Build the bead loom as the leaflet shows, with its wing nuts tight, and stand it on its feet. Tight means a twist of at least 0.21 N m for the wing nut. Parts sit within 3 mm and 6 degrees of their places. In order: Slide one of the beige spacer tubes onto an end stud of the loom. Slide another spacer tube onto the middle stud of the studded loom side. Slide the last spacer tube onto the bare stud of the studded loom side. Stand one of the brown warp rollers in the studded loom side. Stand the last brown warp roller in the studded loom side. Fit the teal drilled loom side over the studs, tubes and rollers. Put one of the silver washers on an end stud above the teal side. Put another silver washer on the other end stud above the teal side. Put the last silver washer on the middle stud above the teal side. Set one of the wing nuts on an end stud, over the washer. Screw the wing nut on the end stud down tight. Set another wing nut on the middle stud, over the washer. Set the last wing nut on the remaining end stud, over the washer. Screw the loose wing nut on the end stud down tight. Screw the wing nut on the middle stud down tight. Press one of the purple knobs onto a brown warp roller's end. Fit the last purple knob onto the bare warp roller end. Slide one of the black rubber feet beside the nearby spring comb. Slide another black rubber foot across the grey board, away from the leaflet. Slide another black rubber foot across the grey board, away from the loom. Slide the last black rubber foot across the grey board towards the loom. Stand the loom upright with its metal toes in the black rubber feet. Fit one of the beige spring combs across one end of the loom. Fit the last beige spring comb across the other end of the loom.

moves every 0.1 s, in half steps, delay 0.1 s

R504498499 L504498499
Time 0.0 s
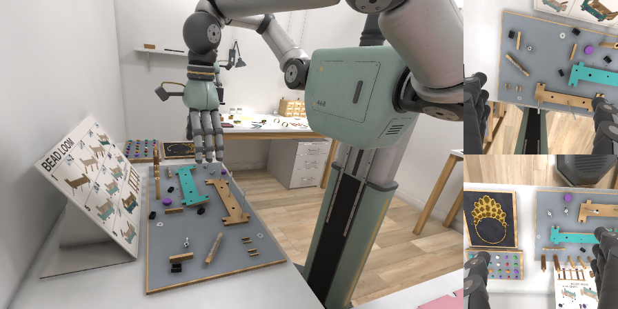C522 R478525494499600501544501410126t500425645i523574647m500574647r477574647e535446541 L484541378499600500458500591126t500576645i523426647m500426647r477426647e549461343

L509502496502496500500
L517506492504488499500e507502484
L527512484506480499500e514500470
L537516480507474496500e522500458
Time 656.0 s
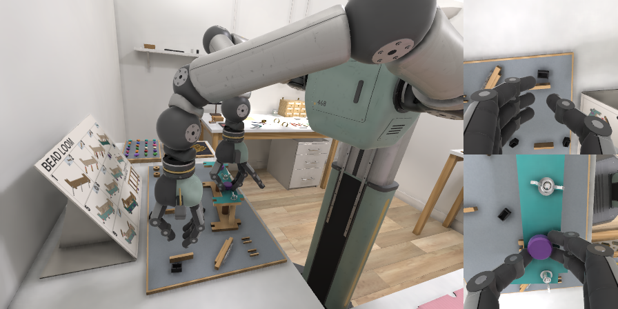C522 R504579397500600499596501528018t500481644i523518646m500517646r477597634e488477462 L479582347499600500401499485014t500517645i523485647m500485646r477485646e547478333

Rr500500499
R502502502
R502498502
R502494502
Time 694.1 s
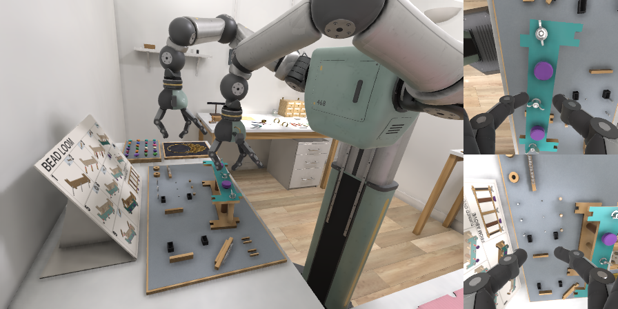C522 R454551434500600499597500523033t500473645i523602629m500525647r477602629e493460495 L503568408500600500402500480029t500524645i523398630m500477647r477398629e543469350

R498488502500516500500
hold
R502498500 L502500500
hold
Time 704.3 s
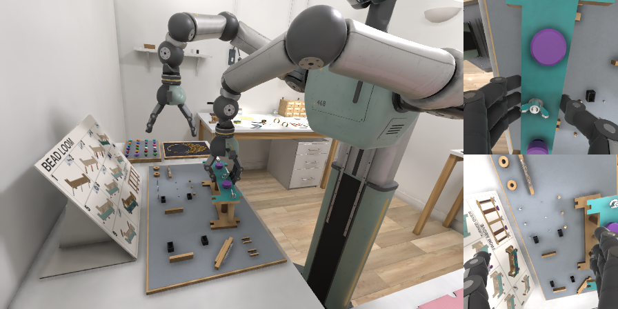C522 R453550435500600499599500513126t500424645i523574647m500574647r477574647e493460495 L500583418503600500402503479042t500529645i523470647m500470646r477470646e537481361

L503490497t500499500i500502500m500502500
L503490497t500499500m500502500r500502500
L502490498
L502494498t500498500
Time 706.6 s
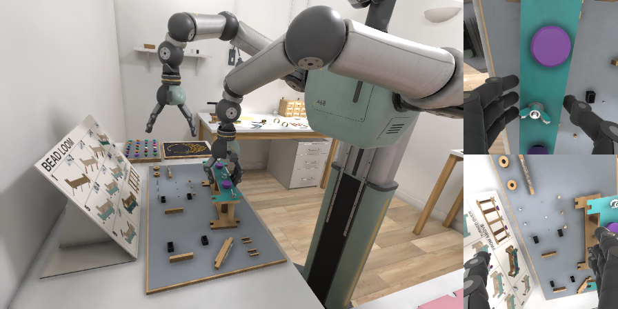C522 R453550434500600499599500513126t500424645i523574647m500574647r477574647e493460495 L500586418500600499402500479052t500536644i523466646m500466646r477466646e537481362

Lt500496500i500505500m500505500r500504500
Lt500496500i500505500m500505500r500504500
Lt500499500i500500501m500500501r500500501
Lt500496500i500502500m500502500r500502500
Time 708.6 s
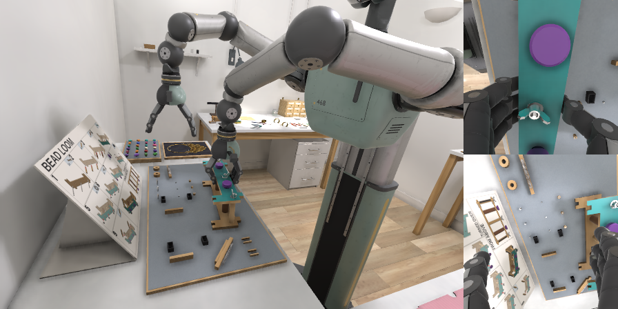C522 R453550434500600499599500513126t500424645i523574647m500574647r477574647e493460495 L500586418499600499402499479034t500527645i523475646m500475647r477474646e537481362

hold
Lt500501500
L502494498499500504500i500499500
L502490498498502509500
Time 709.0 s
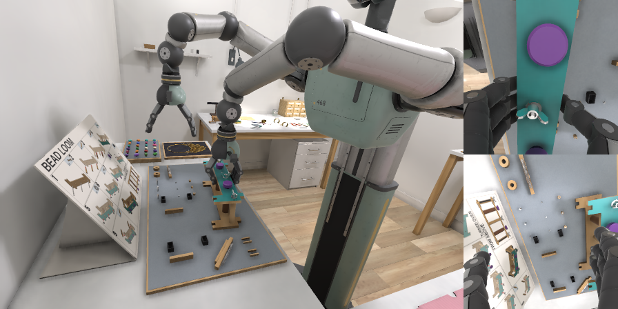C522 R453550434500600499599500513126t500424645i523574647m500574647r477574647e493460495 L500586418499600499402499479039t500529645i523472647m500472647r477472647e537481361

L501488496498504511500
L499490494498504511500
L494492493499506513500
L492494492497506513500
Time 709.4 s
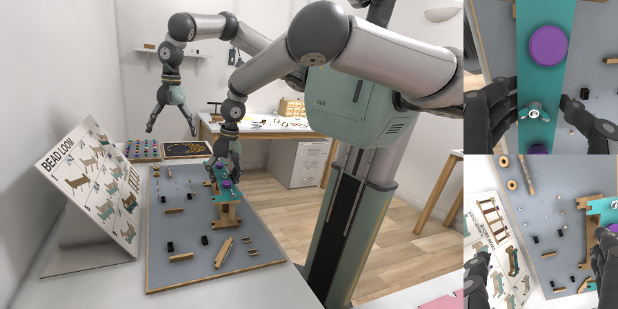C522 R453549434500600499599500513126t500424645i523574647m500574647r477574647e493460495 L499585417491600498402491482040t500529645i523471647m500472647r477471647e537479360

L494496491497506513500
L494496491499506513500t500501500
L494496491499506513500
L492496490498506511500
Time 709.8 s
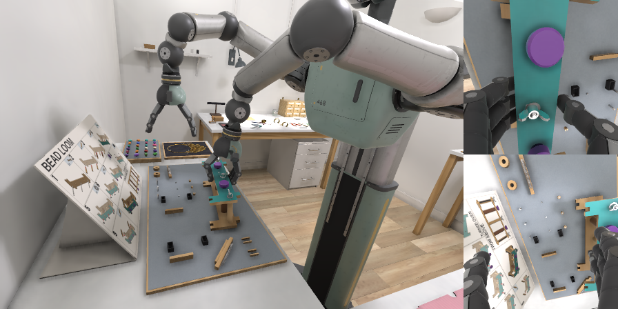C522 R453550435500600499599500513126t500424645i523574647m500574647r477574647e493460495 L497584416481598497403481486040t500529645i523471647m500472647r477472646e538477358

L492496492498506511500
L490496492499506513500
Lm500501500
L498498498501502504500
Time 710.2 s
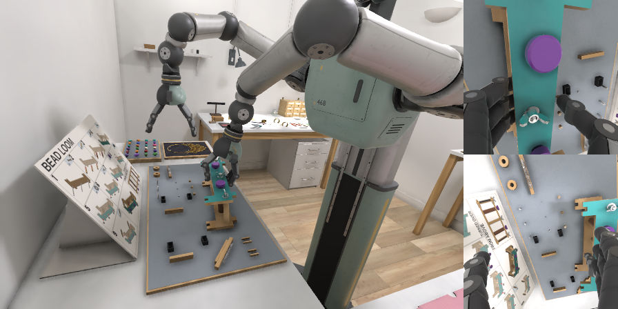C522 R454549434500600499599500513126t500424645i523574647m500574647r477574647e493460495 L495584414474596496404474490041t500530645i523471647m500471646r477472646e538476357

L500498500500500502500
hold
hold
hold
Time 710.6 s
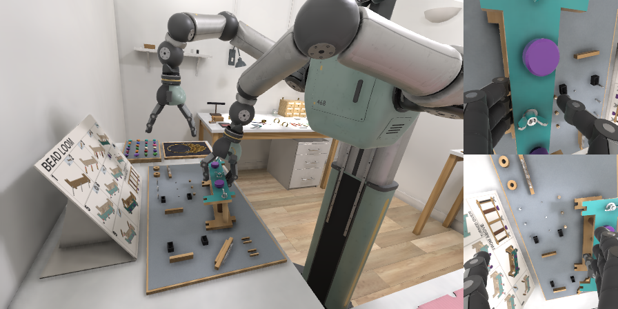C522 R453550434500600499599500513126t500424645i523574647m500574647r477574647e493460495 L494584414472596497405472491040t500530645i523471647m500472646r477473646e539476357

hold
hold
hold
hold
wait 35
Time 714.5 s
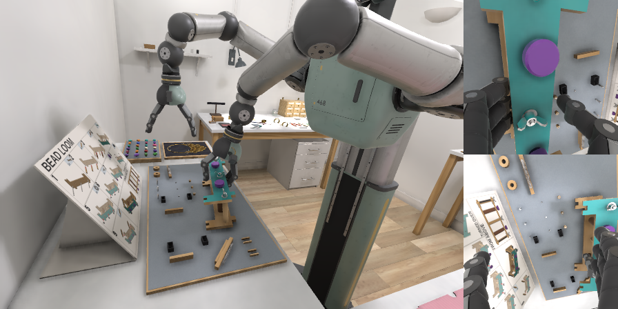C522 R453550434500600499599500513126t500424645i523574647m500574647r477574647e493460495 L494584414472596496405472491040t500530645i523471647m500472646r477473646e539476357

hold
hold
hold
hold
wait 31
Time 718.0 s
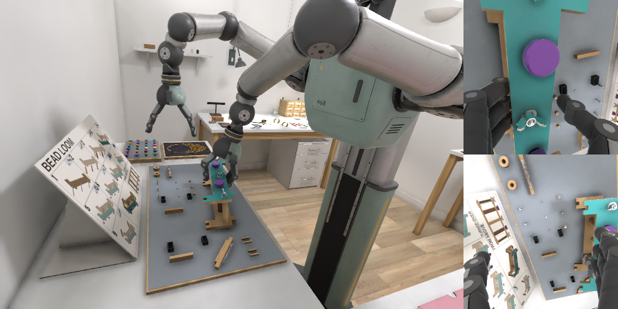C522 R453550434500600499599500513126t500424645i523574647m500574647r477574647e493460495 L494584414472596496405472491040t500530645i523471647m500472646r477473646e539476357

hold
hold
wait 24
L506502499500496492500
L510508498503492485500
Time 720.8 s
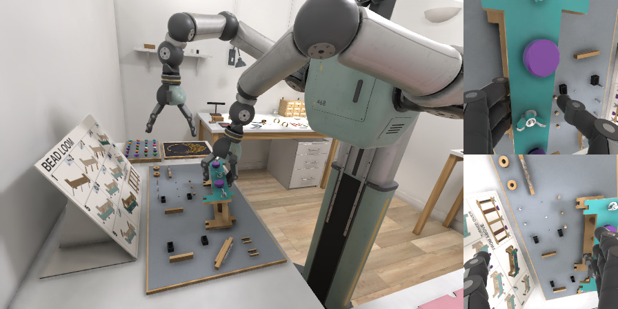C522 R453550434500600499599500513126t500424645i523574647m500574647r477574647e493460495 L494584414473596496404472490040t500530645i523471647m500472646r477473646e539476357

L512512497502494481500
L512514497502496481500
L510516500504498479500
L508514498504500479500
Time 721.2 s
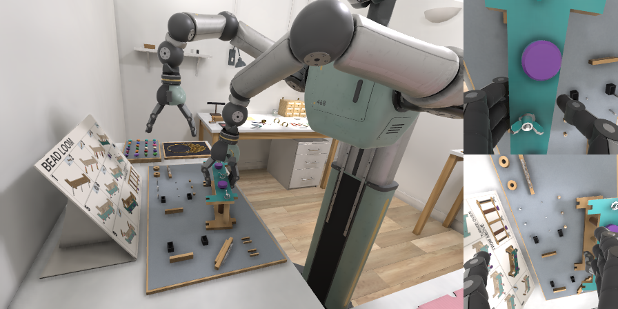C522 R453550435500600499599501513126t500424645i523574647m500574647r477574647e493460495 L497588414488599498402488486040t500530645i523472647m500472646r477472646e537480358

L506514499504500479500
L504512499504500481500
L504510501504500481500
L504506501504500479500
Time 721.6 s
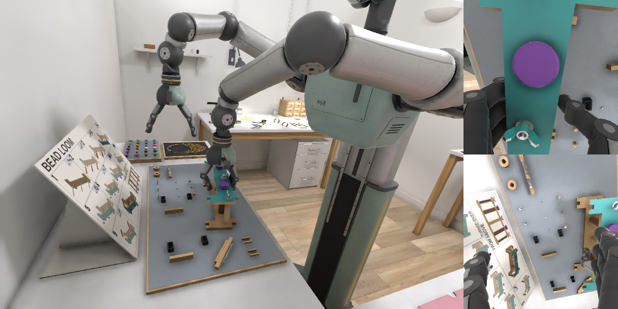C522 R453550434500600499599500513126t500424645i523574647m500574647r477574647e493460495 L498591414504600500401504486040t500530645i523472647m500472646r477472646e536484361

L504504499502500481500
L504504499502500483500
L504504499502500489500
L504500499501500496500
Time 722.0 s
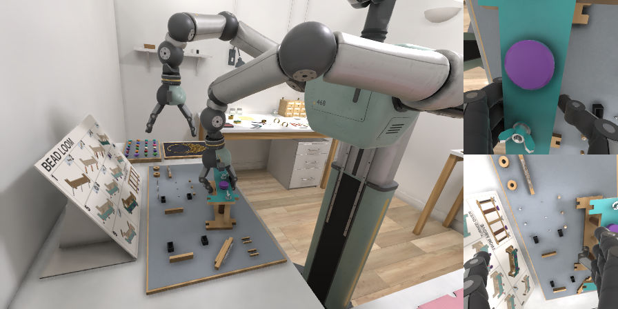C522 R453550435500600499599500513126t500424645i523574647m500574647r477574647e493460495 L498592414516599502402516486040t500530645i523472647m500472646r477472646e535487365

hold
hold
hold
L512498499t500498500i500502500m500501500r500501500
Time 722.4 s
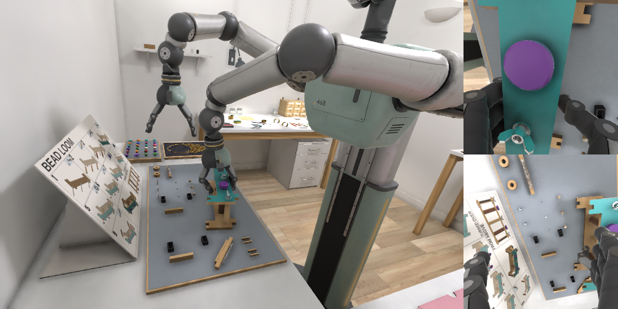C522 R453549434500600499599500513126t500424645i523574647m500574647r477574647e493460495 L498592414516599502402516486040t500530645i523472647m500472646r477472646e535487365

L518498500500502500500t500494500i500506500m500505500r500505500
L516498500t500491500i500509500m500508500r500508500
Lt500489500i500511500m500511500r500510500
Lt500497500i500501500m500501500r500501500
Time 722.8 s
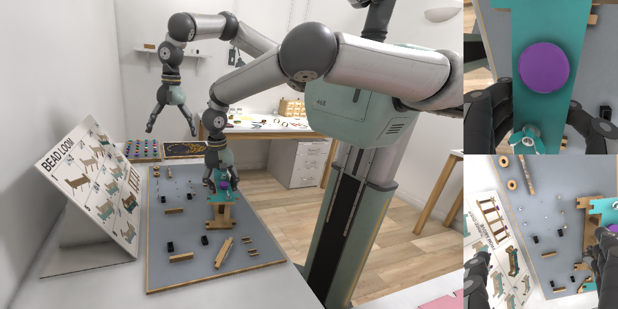C522 R453549434500600499599500513126t500424645i523574647m500574647r477574647e493460495 L501592414516599502402516487026t500522645i523480647m500479647r477479646e536486364

L502498498t500495498i500503499m500502499r500502499
Lt500498500i500502500m500501500r500501500
Lt500495500i500505500m500504500r500504500
hold
